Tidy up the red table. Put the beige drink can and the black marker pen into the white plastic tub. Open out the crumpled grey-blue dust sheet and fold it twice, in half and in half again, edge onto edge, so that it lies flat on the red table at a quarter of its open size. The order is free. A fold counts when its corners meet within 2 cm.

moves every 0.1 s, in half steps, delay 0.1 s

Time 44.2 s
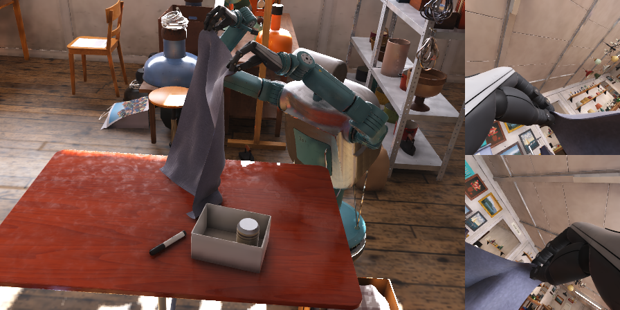C531 R483600637441545433473411463000t515540625i522554626m504551625e484664696 L502600539418538458533593518000t515460626i522447626m504449627e611645554

R535420506483496509500 L490424485489498522500e466488530
R545436503485498507500 L497438484491500518500
R555454501489498506500 L503456483494500513500
R563474502493498505500 L514474488497502509500t502478493
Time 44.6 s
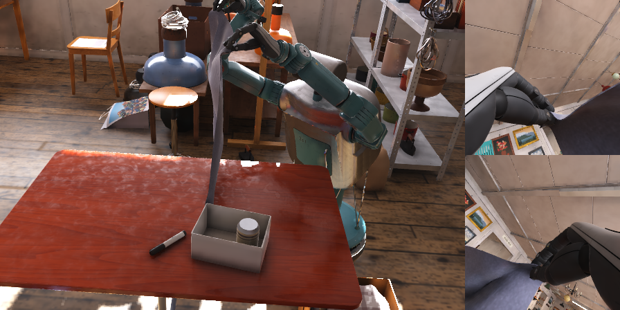C531 R491585637441535428478406473000t515540625i522554626m504551625e489654692 L500585535413523455520597511000t515460626i522447626m504450626e604643560

R563490502494498503500 L521490493
R557502499 L521502493500502500500
R548506496 L519508493502502498500
R530506499 L512506498
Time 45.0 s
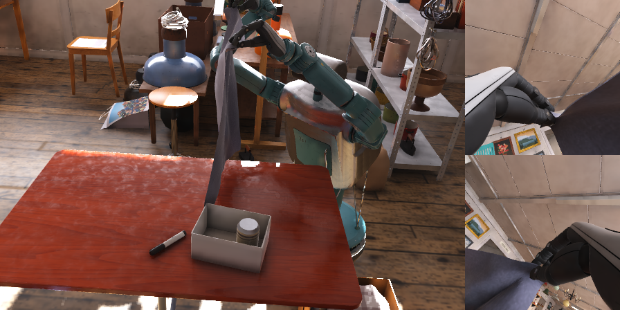C531 R504583637441531426480405476000t515540625i522554626m504551625e492648689 L504583533412521457518598511000t515460626i522447626m504450626e606643559

L506502499
hold
hold
R500500500 L500500500
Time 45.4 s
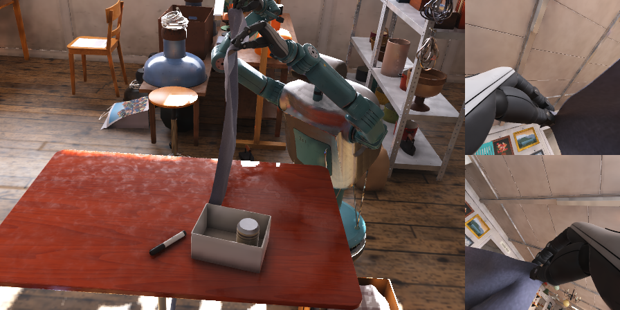C531 R506583637441531426480405475000t515540625i522554626m504551625e493647688 L505584533412522457519598511000t515460626i522447626m504450627e608643557

hold
hold
hold
hold
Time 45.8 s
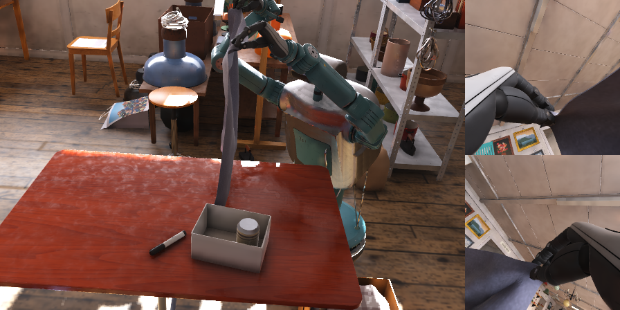C531 R506584637441531426480405475000t515540625i522554626m504551625e493647688 L505584533412522457519598511000t515460626i522447626m504450627e608643557

hold
hold
hold
hold
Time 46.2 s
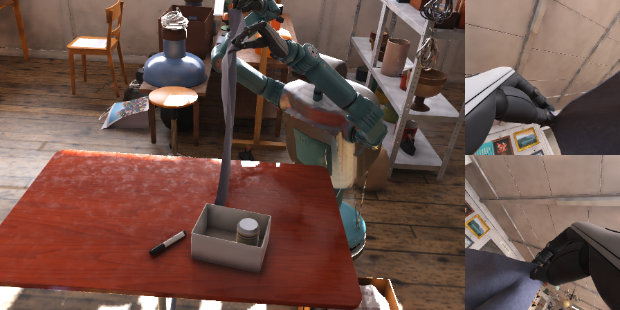C531 R506584637441531426480405475000t515540625i522554626m504551625e493647688 L505584533412522457519598511000t515460626i522447626m504450627e608643557

hold
hold
hold
hold
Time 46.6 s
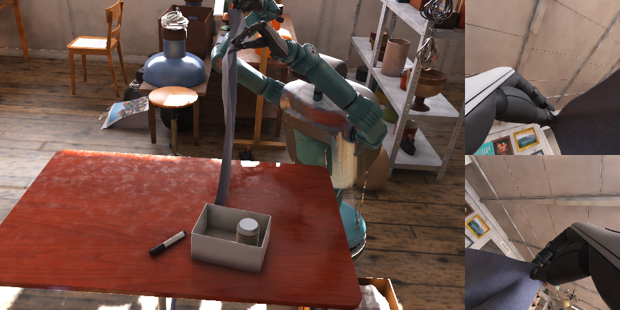C531 R506584637441531426480405475000t515540625i522554626m504551625e493647688 L505584533412522457519598511000t515460626i522447626m504450627e608643557

hold
hold
hold
hold
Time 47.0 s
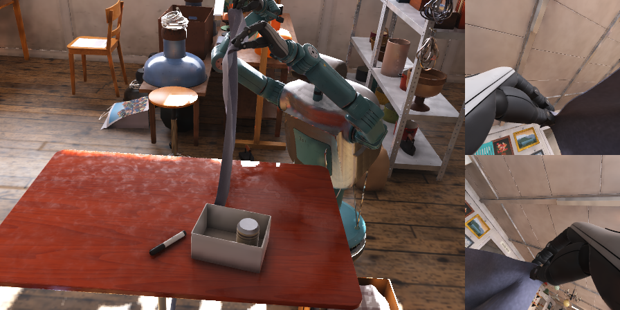C531 R506584637441531426480405475000t515540625i522554626m504551625e493647688 L505584533412522457519598511000t515460626i522447626m504450627e608643557

hold
hold
hold
hold
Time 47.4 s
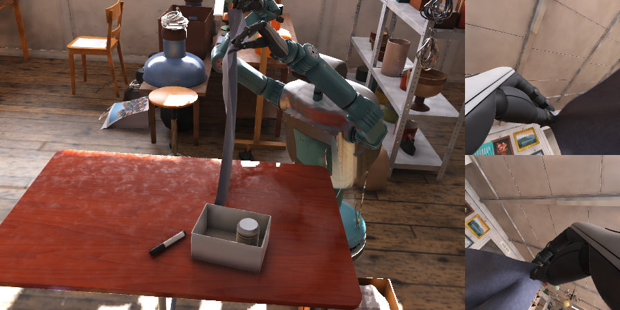C531 R506584637441531426480405475000t515540625i522554626m504551625e493647688 L505584533412522457519598511000t515460626i522447626m504450627e608643557

hold
hold
hold
hold
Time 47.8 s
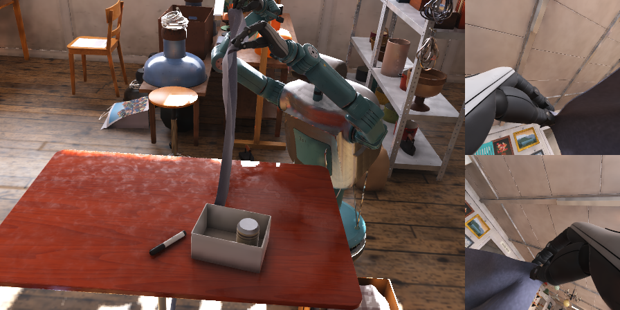C531 R506584637441531426480405475000t515540625i522554626m504551625e493647688 L505584533412522457519598511000t515460626i522447626m504450627e608643557

hold
hold
hold
hold
hold
